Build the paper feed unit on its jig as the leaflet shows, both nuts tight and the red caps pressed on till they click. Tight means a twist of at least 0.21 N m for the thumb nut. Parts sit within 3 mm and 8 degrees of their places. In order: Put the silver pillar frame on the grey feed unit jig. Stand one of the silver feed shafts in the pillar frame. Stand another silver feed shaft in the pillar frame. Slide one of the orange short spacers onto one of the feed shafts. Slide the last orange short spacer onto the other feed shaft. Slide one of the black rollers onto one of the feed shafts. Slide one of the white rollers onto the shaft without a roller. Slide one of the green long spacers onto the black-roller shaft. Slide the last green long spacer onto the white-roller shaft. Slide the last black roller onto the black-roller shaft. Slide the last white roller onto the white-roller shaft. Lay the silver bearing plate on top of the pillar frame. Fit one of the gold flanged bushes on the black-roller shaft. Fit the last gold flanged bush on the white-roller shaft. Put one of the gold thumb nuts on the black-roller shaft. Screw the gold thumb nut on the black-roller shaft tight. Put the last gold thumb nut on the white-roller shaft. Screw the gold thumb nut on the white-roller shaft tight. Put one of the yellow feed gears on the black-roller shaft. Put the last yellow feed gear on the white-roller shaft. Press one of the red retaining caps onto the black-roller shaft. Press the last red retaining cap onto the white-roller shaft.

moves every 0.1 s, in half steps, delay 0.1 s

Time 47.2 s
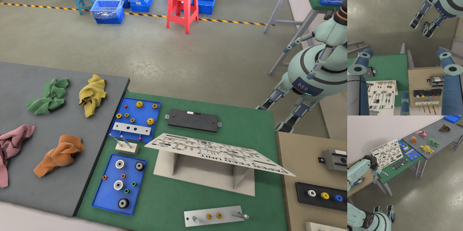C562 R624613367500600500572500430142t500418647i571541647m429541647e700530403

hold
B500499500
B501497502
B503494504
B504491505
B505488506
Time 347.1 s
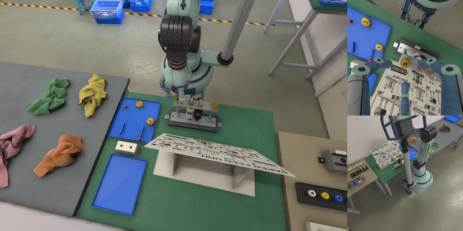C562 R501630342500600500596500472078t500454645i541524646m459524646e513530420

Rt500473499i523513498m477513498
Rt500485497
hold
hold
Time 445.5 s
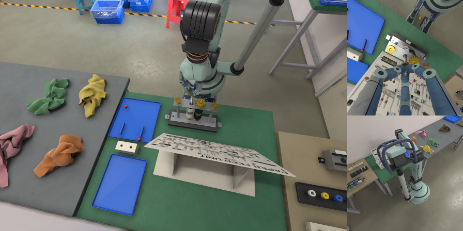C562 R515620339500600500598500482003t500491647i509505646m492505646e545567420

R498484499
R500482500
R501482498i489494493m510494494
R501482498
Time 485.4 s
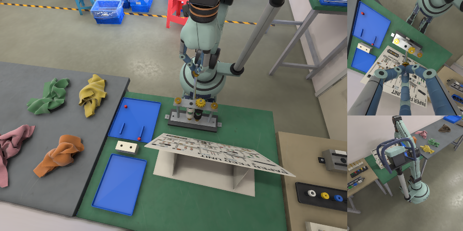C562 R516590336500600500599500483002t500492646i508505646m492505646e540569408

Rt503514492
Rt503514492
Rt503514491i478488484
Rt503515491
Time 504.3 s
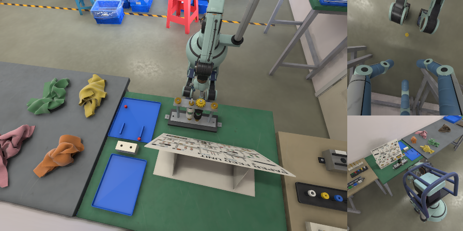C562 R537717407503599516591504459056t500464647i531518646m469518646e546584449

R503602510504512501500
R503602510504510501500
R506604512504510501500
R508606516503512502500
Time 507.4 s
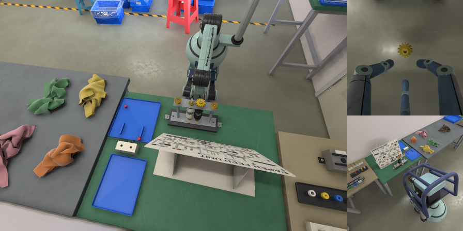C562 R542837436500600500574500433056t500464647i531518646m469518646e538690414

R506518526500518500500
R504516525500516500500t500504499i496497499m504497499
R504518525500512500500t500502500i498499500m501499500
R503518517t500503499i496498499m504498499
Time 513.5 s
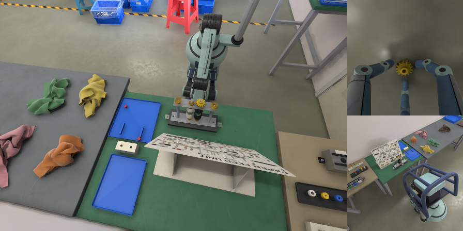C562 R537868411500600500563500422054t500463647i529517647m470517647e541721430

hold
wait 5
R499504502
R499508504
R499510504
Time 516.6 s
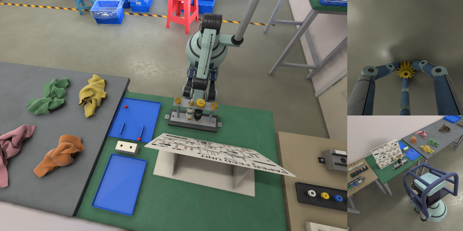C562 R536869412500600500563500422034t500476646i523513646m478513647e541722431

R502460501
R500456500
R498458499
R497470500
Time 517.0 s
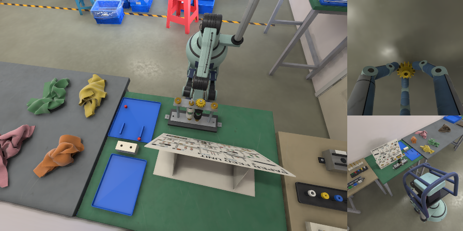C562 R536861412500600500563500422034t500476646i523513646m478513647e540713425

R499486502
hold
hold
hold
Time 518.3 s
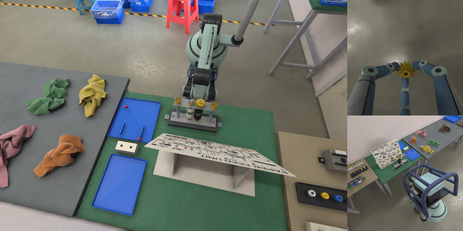C562 R537831415504597523567514427034t500476646i523513646m478513647e538686413

R509388501513492495500
R506388502511492495500
R504390501508492496500
R506392499506490495500i489494496m513494494
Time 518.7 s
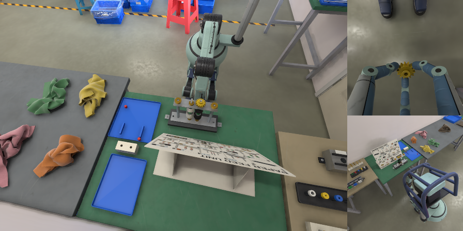C562 R539807416506595530571518432034t500476646i523513646m478513647e538664409

R507392497503490495500
R506394499501490496500
R503392495498488496500
R503392495498488496500
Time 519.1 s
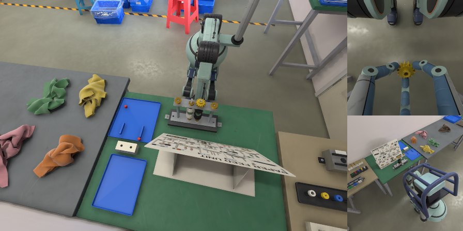C562 R540783415506595531577516438034t500476646i523512647m479513646e539641411

R500392493497488498500
R498392489495488497500
R499392487495486497500
R499392487492486497500
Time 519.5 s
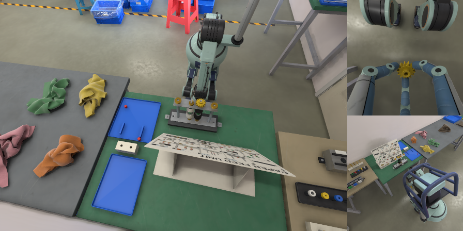C562 R540759413505596528583511445034t500476646i523512647m479513646e541618419

R499394487491486499500i488495496m511492495
R497396488491486499500
R502394487491486499500
R508392489491488499500
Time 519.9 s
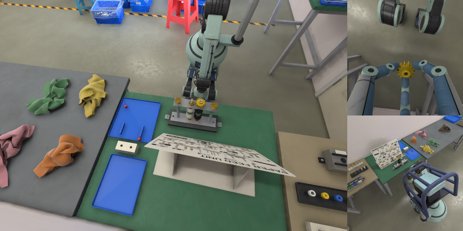C562 R540736411504598521588507453034t500476646i523513647m478513646e544598432

R510392493491488499500
R510394497491486499500
R510392500491486499500
R514388505493488500500
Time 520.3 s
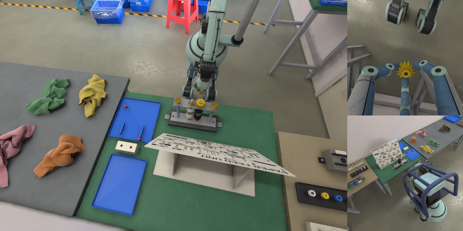C562 R542712409503599514592503462034t500476646i523513647m478513646e548583450

R519392511493490500500
R522396518492488501500
R527398524493488500500
R531400529494490501500
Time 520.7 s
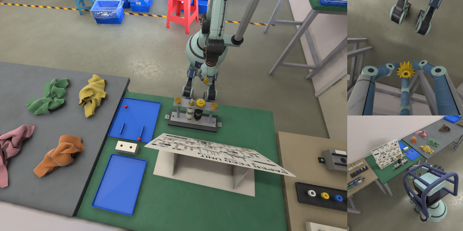C562 R546689412501600507595501470034t500476646i523513647m478513646e551572472

R529406535494492501500
R530410541496492499500
R530418544496492499500
R529426543497494500500
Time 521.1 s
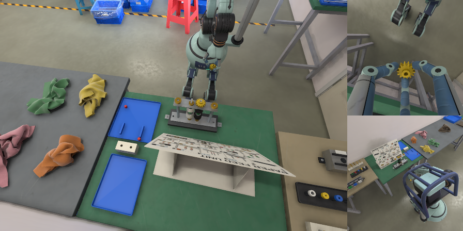C562 R553668420500600502597500476034t500476646i523513647m478513646e553567494

R525444537498496499500
R517466527
R510484514
Ri489495496m512493494
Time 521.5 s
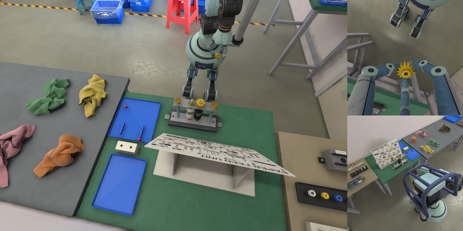C562 R557658427500600500598500479034t500476646i523513647m478513646e550568509

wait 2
R500500500
hold
R500498500
R500490500e499492502
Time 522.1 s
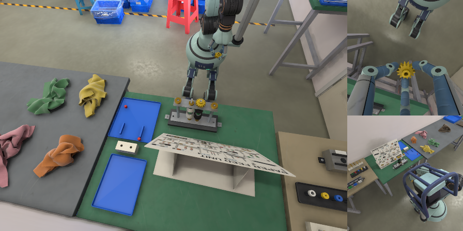C562 R557658428501600500598500479034t500476646i523513647m478513646e550568510

R500476500e499480502
R502462501e499470504
R500450503e501466508
R500448503499498502500e501462508
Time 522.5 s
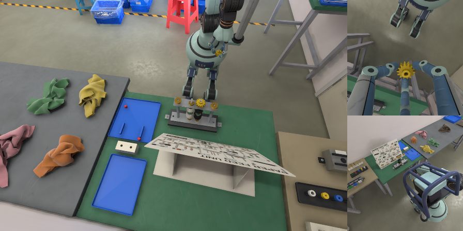C562 R558652428501600500598500479034t500476646i523513647m478513646e550564510

R500450500e504458505
R500454500500500500500e504456501
R500462500e507456497
R500462500e506454499
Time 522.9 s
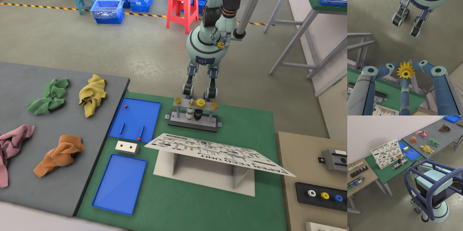C562 R558641428500600500598500479034t500476646i523513647m478513646e551555512

R500460500e506454499
R500458500e506454499
R500460497e504454498
R500460497e505456496
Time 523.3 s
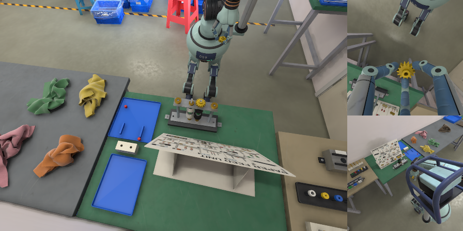C562 R558632428500600500598500479034t500476646i523513647m478513646e552545511

R498464499e504456498
R500462500e504456498
R500464500e502456497
R500474497e503458492
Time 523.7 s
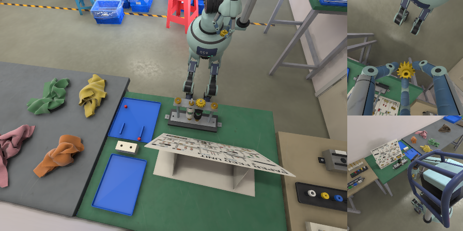C562 R557624428500600500598500479034t500476646i523513647m478513646e553535511

R500488497e502476494
R500496500
hold
hold
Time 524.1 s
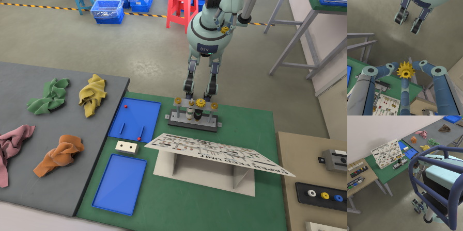C562 R557621427500600500598500479034t500476646i523513647m478513646e554530510

hold
hold
B503499500
B510497500
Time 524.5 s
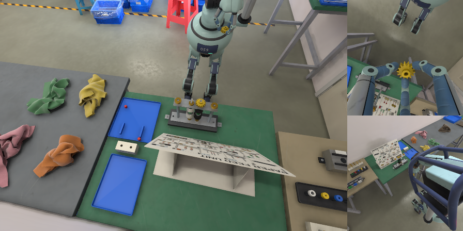C562 R557620428500600500598500479034t500476646i523513647m478513646e554530510

B519495500
B528492500
B537489500
B545487500
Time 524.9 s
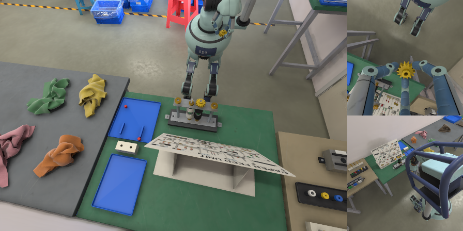C562 R553620419500600500598500479034t500476646i523513647m478513646e550530503

B551486500
B557484500
B561482500
B564481500
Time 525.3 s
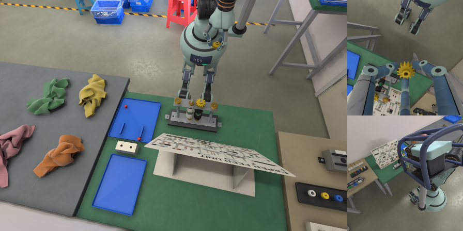C562 R543620398500600500598500479034t500476646i523513647m478513646e540530483

B565481500
B566482500
B565482501
B561482501
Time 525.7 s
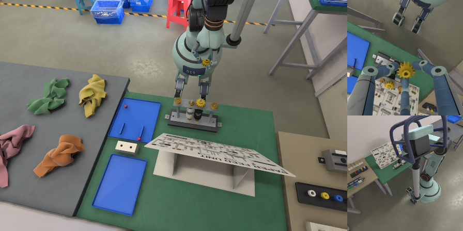C562 R529620371500600500598500479034t500476646i523513647m478513646e527530456

B557483500
B552485500
B546487500
B539489500
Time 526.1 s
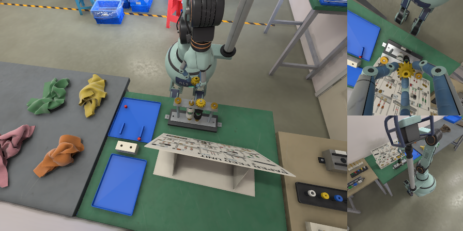C562 R518620348500600500598500480034t500476646i523513647m478513646e515530433

B530491500
B522494500
B512497500
hold
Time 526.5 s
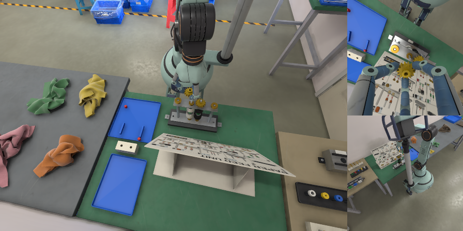C562 R512620336500600500598500480034t500476646i523513647m478513646e508530420

hold
hold
hold
hold
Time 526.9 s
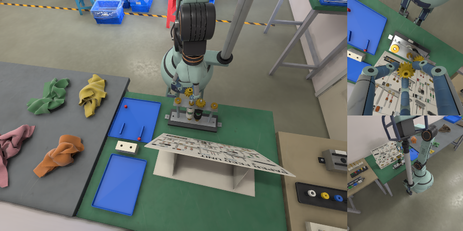C562 R512620337500600500598500480034t500476646i523513647m478513646e508530419

hold
hold
R507514505502500501500
R513528509504500501500i490495496m512494495
R515536510
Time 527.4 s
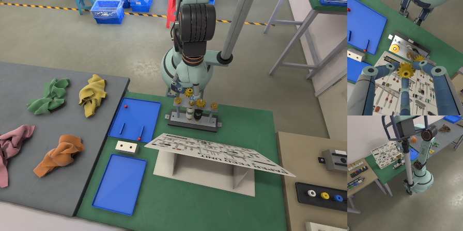C562 R513621337500600500598500480034t500476646i523513647m478513646e508530418

R511534508503500500500
R508532506
R504524501
R500516500
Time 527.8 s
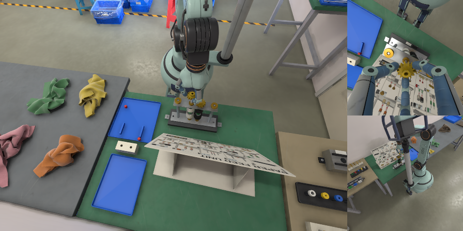C562 R515629339500600503598501480034t500476646i523512647m479513646e507530415

R497508500
hold
R500500500
hold
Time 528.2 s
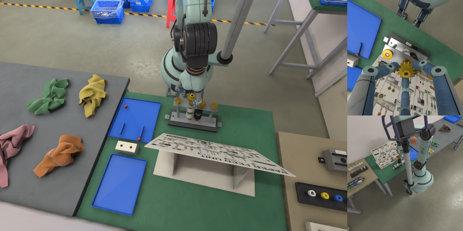C562 R515631339500600503598501480034t500476646i523512647m479513646e508530414

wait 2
R500502500
R500504500
R500504500
R500506500
R500506500
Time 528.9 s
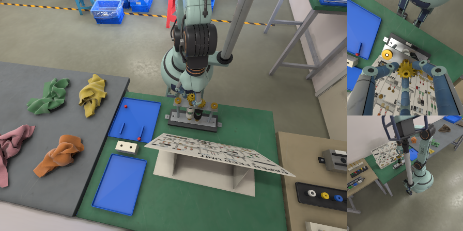C562 R515632339500600503598501480034t500476646i523512647m479513646e508530414

R500506500
R500506500
R500504500
R500502500
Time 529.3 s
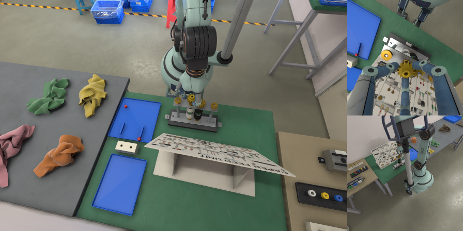C562 R515633339500600503598501480034t500476646i523512647m479513646e508530413

hold
Rt501508497i489496496m511492495
hold
hold
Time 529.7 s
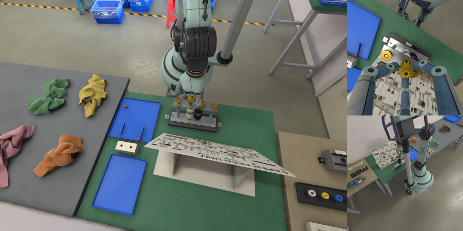C562 R515634339500600503598501480034t500476646i523513647m479513646e508530413

R500504500
R500510500
R500510503
R500508503
